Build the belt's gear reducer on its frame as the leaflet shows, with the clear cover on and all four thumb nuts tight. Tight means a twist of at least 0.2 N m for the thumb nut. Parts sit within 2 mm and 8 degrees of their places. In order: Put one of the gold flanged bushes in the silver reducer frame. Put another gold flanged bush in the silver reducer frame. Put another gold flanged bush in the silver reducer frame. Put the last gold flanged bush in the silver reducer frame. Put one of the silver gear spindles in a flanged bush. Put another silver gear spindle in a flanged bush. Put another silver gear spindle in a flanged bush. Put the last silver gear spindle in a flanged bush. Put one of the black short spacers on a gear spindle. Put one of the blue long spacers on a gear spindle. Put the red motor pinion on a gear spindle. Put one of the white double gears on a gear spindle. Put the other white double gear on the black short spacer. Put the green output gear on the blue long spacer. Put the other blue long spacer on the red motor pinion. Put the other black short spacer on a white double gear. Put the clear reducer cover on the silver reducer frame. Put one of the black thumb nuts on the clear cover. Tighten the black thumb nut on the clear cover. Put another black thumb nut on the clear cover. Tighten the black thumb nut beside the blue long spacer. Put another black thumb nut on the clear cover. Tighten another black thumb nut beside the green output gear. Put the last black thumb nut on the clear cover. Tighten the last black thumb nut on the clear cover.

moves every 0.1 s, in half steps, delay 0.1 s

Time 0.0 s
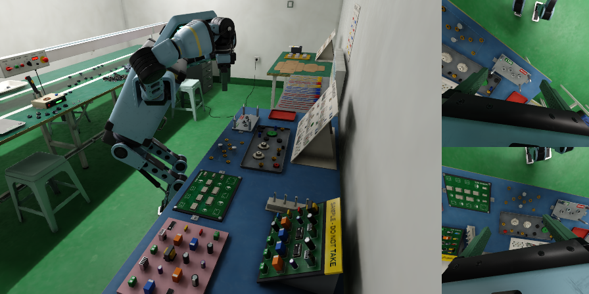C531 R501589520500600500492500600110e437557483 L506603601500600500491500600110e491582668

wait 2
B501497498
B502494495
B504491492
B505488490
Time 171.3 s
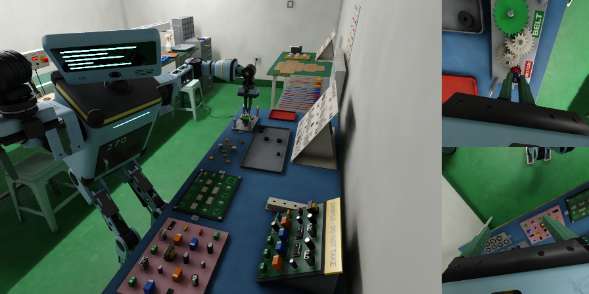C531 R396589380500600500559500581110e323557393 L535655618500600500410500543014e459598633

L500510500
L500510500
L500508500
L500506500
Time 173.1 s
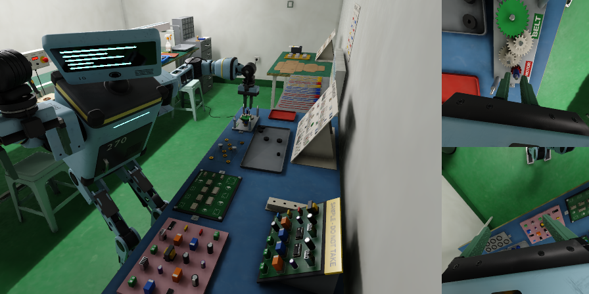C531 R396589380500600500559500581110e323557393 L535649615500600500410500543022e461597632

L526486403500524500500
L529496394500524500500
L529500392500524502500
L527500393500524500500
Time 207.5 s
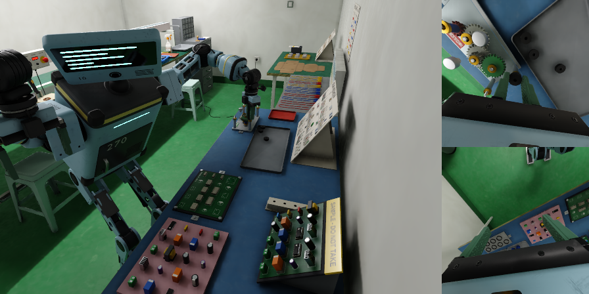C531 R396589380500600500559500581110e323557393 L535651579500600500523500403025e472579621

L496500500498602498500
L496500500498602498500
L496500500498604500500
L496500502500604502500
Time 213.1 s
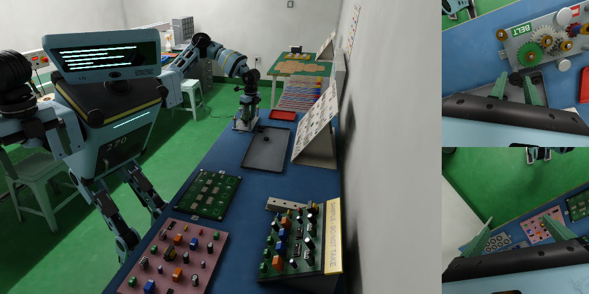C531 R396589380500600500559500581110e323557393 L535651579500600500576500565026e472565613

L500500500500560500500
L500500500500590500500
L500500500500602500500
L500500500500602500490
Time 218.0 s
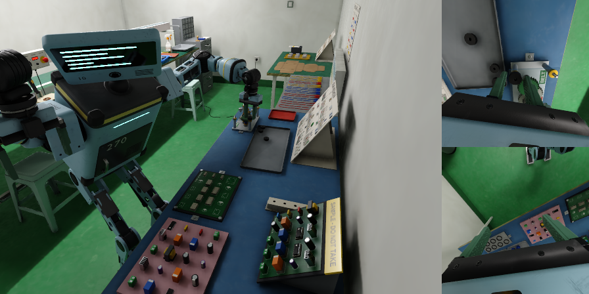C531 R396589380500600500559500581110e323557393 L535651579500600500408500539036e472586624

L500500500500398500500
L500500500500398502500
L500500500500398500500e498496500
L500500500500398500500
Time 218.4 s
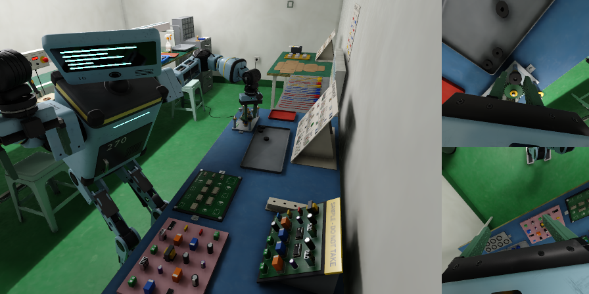C531 R396589380500600500559500581110e323557393 L535651579500600500407500463036e472585623

L500500500500396500500
L500500500500396500500
L500500500500398500500
L500500500500398500500
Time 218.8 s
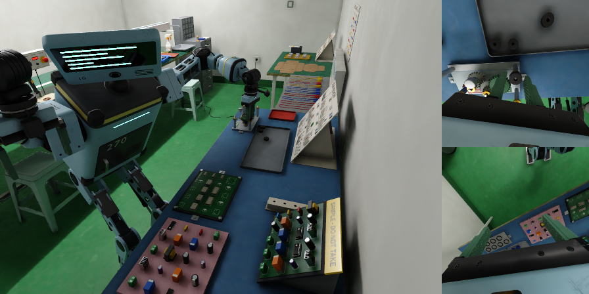C531 R396589380500600500559500581110e323557393 L535651579500600500460500408036e472582622

L500500500500398500500e500490496
L500500500500398502500
L500500500500398502500
L500500500500398500500
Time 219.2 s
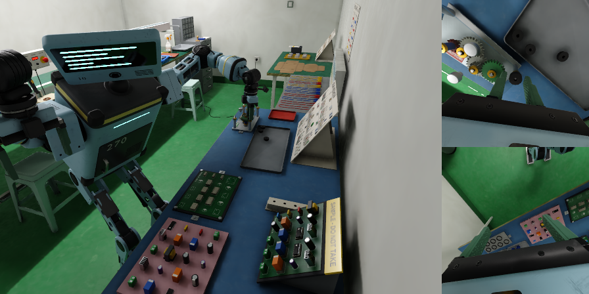C531 R396589380500600500559500581110e323557393 L535651579500600500526500404036e472580622

L498500500502396500500
L500500500500396502500
L500500500500398500500e501484492
L500500500500398500500
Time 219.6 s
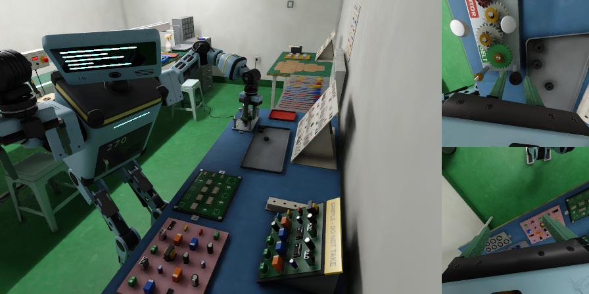C531 R396589380500600500559500581110e323557393 L535651579500600499587500450036e472575619

L500500502500398500500
L500500500500398502500
L500500500500398502500
L500500500500402500500e500476484
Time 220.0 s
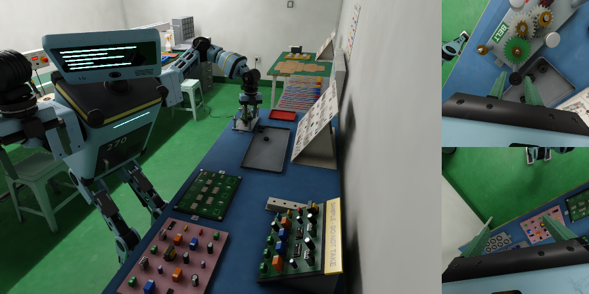C531 R396589380500600500559500581110e323557393 L535651579500600500594500534036e472569616

L500498500500426500500
L500500500500458500483
L500500500500494500500
L500500500500524500500
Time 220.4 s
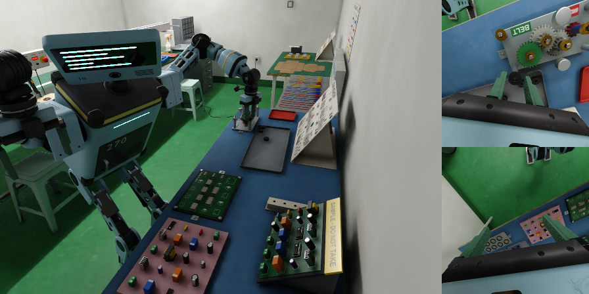C531 R396589380500600500559500581110e323557393 L535651579500600500577500564026e472566614

L500500500500560500500
L500500500500590500500
L500500500500602500500
L500500500500602500490
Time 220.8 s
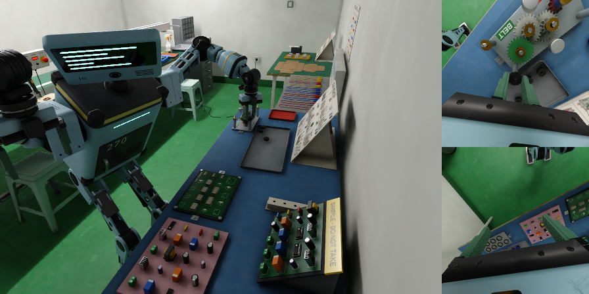C531 R396589380500600500559500581110e323557393 L535651579500600500598500520026e472569616

L500500500500602500500e500532518
L500500500498604500500
L498500500498604498500
L498500500498602498500
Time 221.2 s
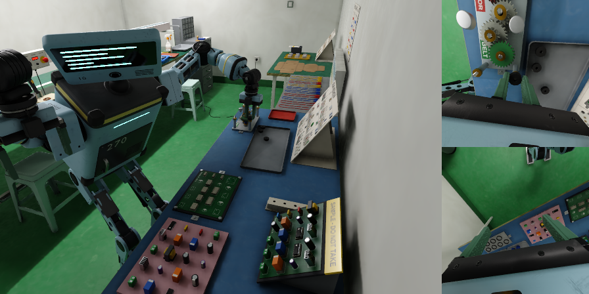C531 R396589380500600500559500581110e323557393 L535651579500600500578500437025e472577620

L498500500500602498500
L498500500500602500500
L498500500498604500500
L498500500498604500500
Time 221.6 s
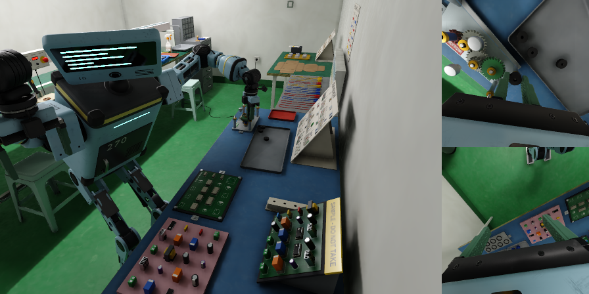C531 R396589380500600500559500581110e323557393 L535651579500600500512500401025e472580622

L498500500498602500500
L498500500498602500500
L498500500498602500500
L498500502498604500500e497518508
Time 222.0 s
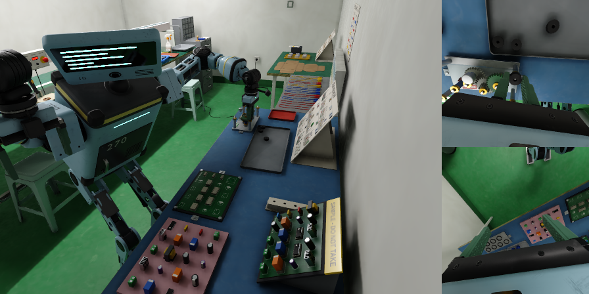C531 R396589380500600500559500581110e323557393 L535651579500600500439500421025e472583623

L498500502500604500500
L498500502500602500500
L498500502500602500500
L498500502500602500500
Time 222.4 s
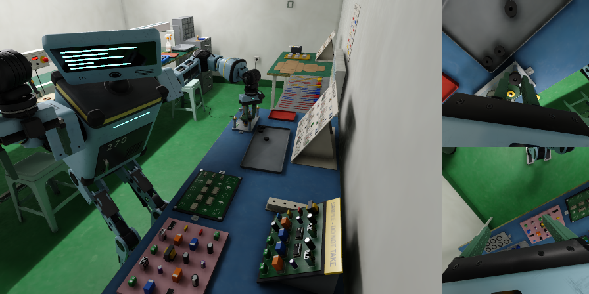C531 R396589380500600500559500581110e323557393 L535651579500600500401500487025e472586624

L498500502500602500500
L500500502500604500500
L500500502500604500500
L500500502500602498500
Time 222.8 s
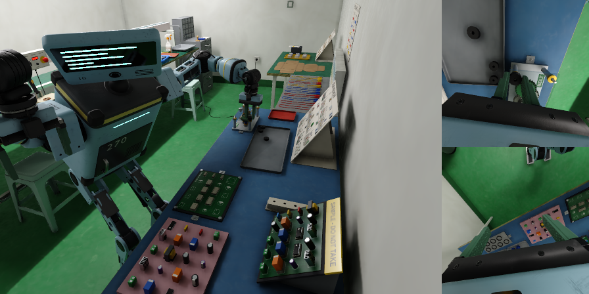C531 R396589380500600500559500581110e323557393 L535651579500600500421500561025e473587624

L500500502498602498500
L500500502498602500500
L500500502498602500500e498512504
L502500502498598498500
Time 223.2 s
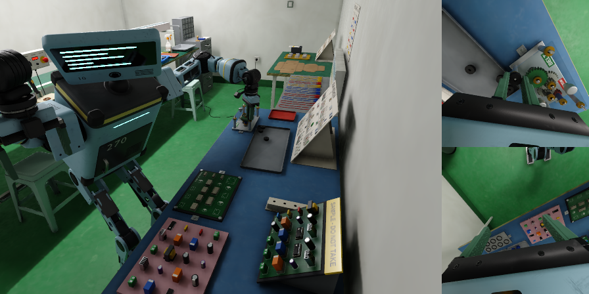C531 R396589380500600500559500581110e323557393 L534651579500600500486500599025e473589624

L502500500498574498500
L502500500498544500500
L502500500500520500500
hold
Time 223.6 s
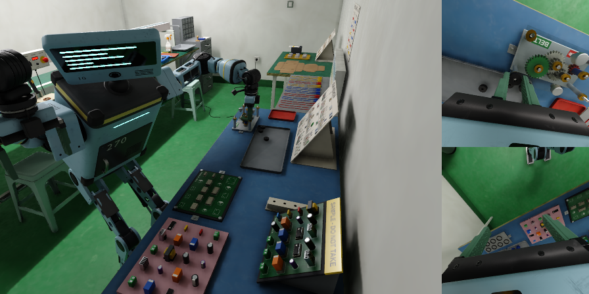C531 R396589380500600500559500581110e323557393 L535651579500600500524500597025e473590624

hold
L500500500500486500514
L502500500500468500511
L500500500500438500500
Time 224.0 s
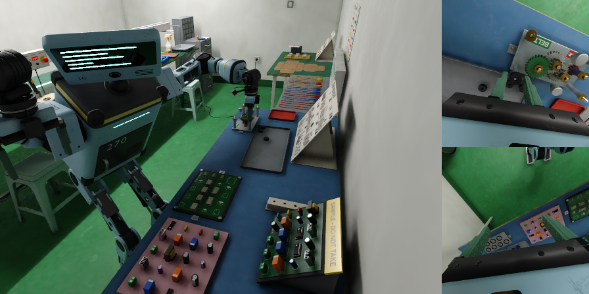C531 R396589380500600500559500581110e323557393 L535651579500600500514500599036e473589624

L500500500500412500500
L500500500500400500500
L500500500500396500500
L500500500500396500500e500500500
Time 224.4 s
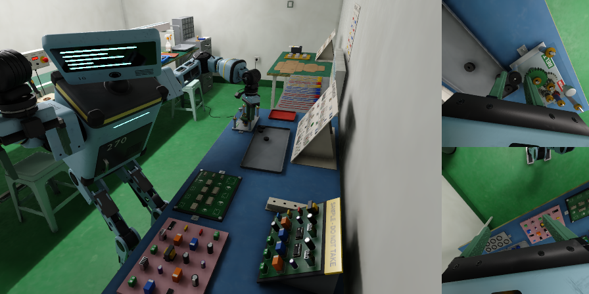C531 R396589380500600500559500581110e323557393 L535651579500600500454500589036e473588624

L500500500500398500500
L500500500500398500500
L500500500500396500500
L500500500500398500500
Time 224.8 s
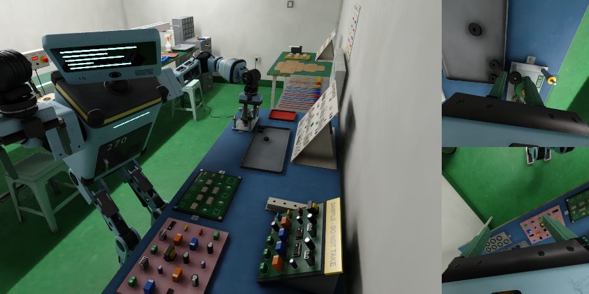C531 R396589380500600500559500581110e323557393 L535651579500600500402500520036e472587624

L500500500500398502500
L498500500500396502500
L500500500500396500500
L500500500500398500500e500494498
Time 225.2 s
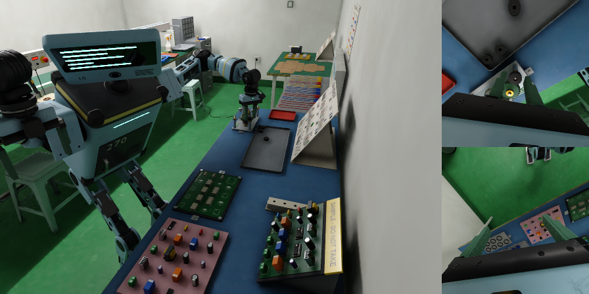C531 R396589380500600500559500581110e323557393 L535651579500600499416500446036e472584623

L500500500500398500500
L500500500502398500500
L500500500502398502500
L500500498500398500500
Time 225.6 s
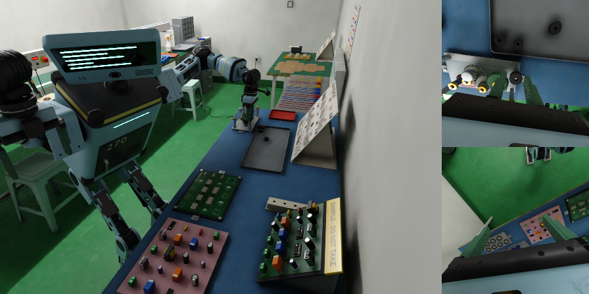C531 R396589380500600500559500581110e323557393 L535651579500600500478500402036e472582622

L500500500500396500500
L500500500500396500500e500488496
L500500500500398500500
L500500502500398502500
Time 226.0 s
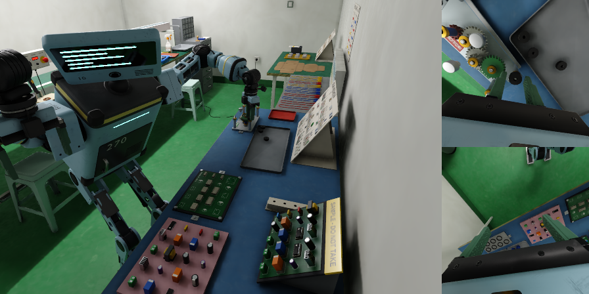C531 R396588380500600500559500581110e323557393 L535651579500600500553500415036e472579621

L500500500500398502500
L500500500500396500500
L500500500502396500500e499480490
L498500500500398502500
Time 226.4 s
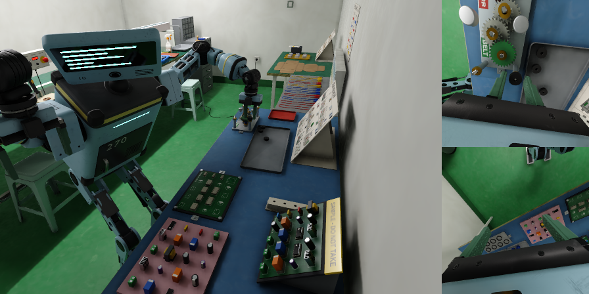C531 R396589380500600500559500581110e323557393 L535651579500600500597500478036e472574619

L500500500500398500500
L500498500500396500500
L500500500500402500500
L500500500500428500500e501484490
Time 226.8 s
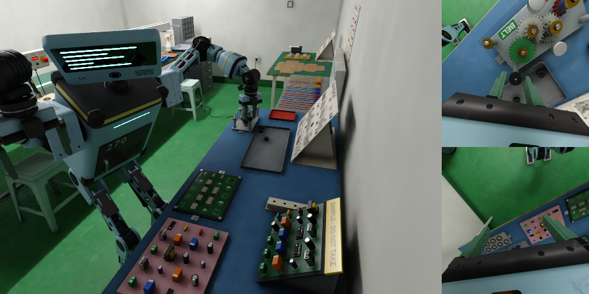C531 R396589380500600500559500581110e323557393 L535651579500600500586500552036e472568615

L500500500500460502483
L500500500500494500500
L500500500500524500500
L500500500500560500500
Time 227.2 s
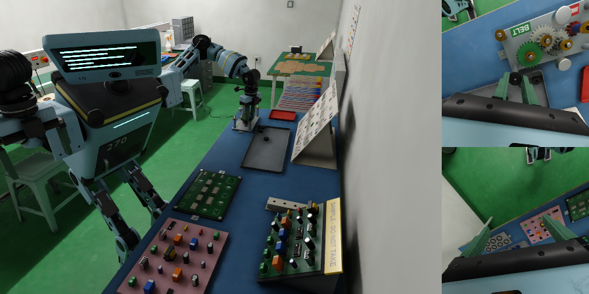C531 R396589380500600500559500581110e323557393 L535651579500600500581500559025e473568615

L500500500500588500500
L500500500498600500500
L500500500498604500490
L500500500500604498500
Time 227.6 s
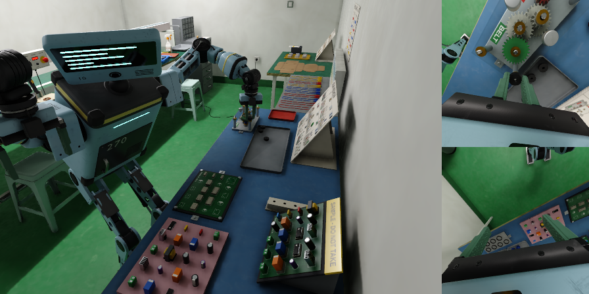C531 R396589380500600500559500581110e323557393 L535651579500600500600500491024e472573618

L500500500500602498500e499528514
L498500498500602498500
L498500498498604500500
L498500500498604500500
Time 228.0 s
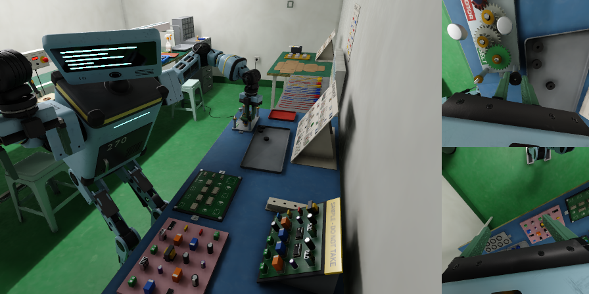C531 R396589380500600500559500581110e323557393 L535651579500600500565500424024e472578621

L498500500498602500500
L498500500498602500500
L498500500498602500500
L498500500498604500500
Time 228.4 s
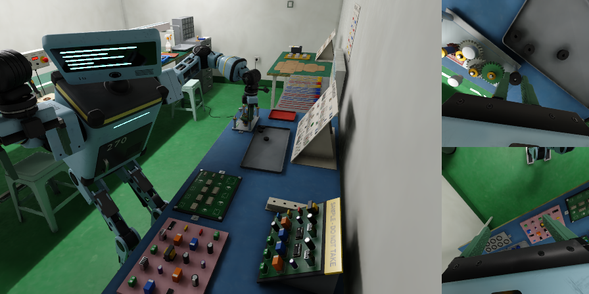C531 R396589380500600500559500581110e323557393 L535651579500600500493500400024e473581622

L498500500498604500500
L498500500500602500500e499516506
L498498502500602500500
L498498502498602500500
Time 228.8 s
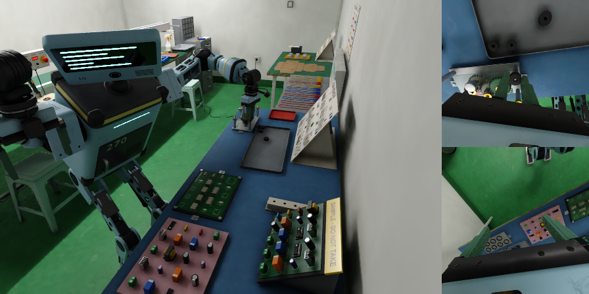C531 R396589380500600500559500581110e323557393 L535651579500600500425500434024e473585623

L498498502500604500500
L498498502500604500500
L498498502500602500500
L498498502500602500500
